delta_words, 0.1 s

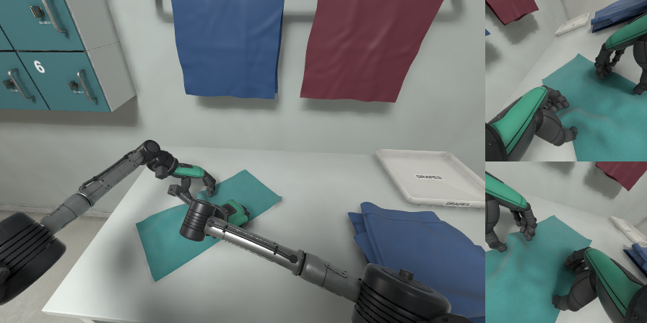R -55 515 373, -12 98 16, 66 -4 75, 64, tips 15 7 124, 21 86 126, 4 86 125, -12 85 122, -27 85 110. L -144 514 484, 14 98 -16, -88 5 -48, 46, tips 16 -20 124, 21 -78 125, 4 -82 125, -12 -82 122, -27 -83 109. Base. Head 6 31. Camera 531, -1 61 80, 100 1 0

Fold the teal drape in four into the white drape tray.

R down 4 away 1 tipaway 0 close 12t500507500i500498500m500499500r500496500l499499499 L down 4 tipaway 0 close 36t501475493i500516497m500513498r500509500l500508500 B500500500
